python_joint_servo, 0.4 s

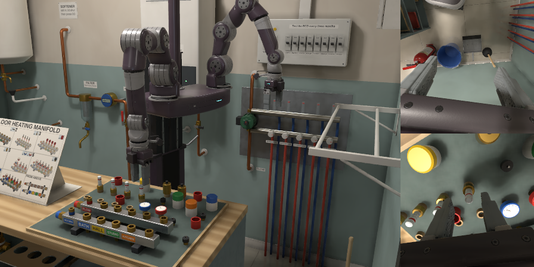R joints 65 34 45 106 -1 -5 25, 174 -428 959, 0 0 -100, 100 3 0, 45. L joints 15 7 21 127 0 25 -15, 323 257 1153, 0 0 -100, 0 100 0, 94. Torso joints 903. Base. Camera 1166 -1248 1505, -62 73 -28, 76 65 0
right.servo_j([1.128, 0.596, 0.777, 1.848, -0.026, -0.079, 0.441])
right.gripper.move(0.045)
left.servo_j([0.257, 0.130, 0.360, 2.215, 0.001, 0.437, -0.258])
left.gripper.move(0.094)
torso.move(0.903)
base.move(0.000, 0.000, 0.000)

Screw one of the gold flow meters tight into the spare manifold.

right.servo_j([1.122, 0.756, 0.806, 1.718, -0.014, -0.138, 0.435])
